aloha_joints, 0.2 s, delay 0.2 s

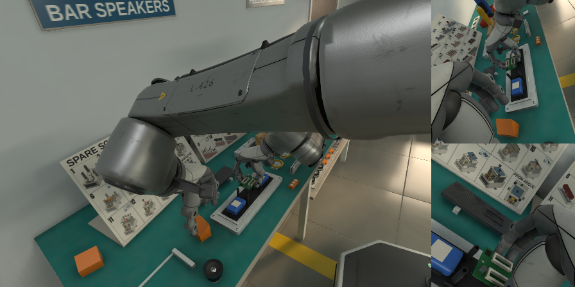R joints 58 -4 -71 79 13 -98 95, 592 197 77, 5 -1 -100, 98 -18 5, 41, tips 14 22 134, 26 78 136, 7 79 135, -11 44 64. L joints 84 89 -96 88 144 -63 -81, 566 486 218, 0 0 -100, -21 98 0, 66, tips 12 -10 134, 26 -92 135, 7 -92 135, -11 -44 71. Torso joints 705. Base. Camera 347 744 565, 48 -73 -49, -86 -49 -11
[1.459, 1.561, -1.670, 1.543, 2.509, -1.093, -1.408, 0.64, 0.012, -0.010, 0.134, 0.026, -0.092, 0.135, 0.007, -0.092, 0.135, -0.011, -0.044, 0.071, 1.008, -0.078, -1.248, 1.379, 0.225, -1.716, 1.657, 0.39, 0.014, 0.022, 0.134, 0.026, 0.078, 0.136, 0.007, 0.079, 0.135, -0.011, 0.044, 0.064, 0.705, 0.000, 0.000, 0.000]

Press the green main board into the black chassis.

[1.457, 1.560, -1.670, 1.543, 2.509, -1.092, -1.408, 0.64, 0.012, -0.010, 0.134, 0.026, -0.092, 0.135, 0.007, -0.092, 0.135, -0.011, -0.044, 0.071, 1.017, -0.067, -1.276, 1.380, 0.247, -1.700, 1.685, 0.25, 0.014, 0.027, 0.133, 0.026, 0.076, 0.135, 0.007, 0.077, 0.134, -0.011, 0.044, 0.064, 0.706, 0.000, 0.000, 0.000]
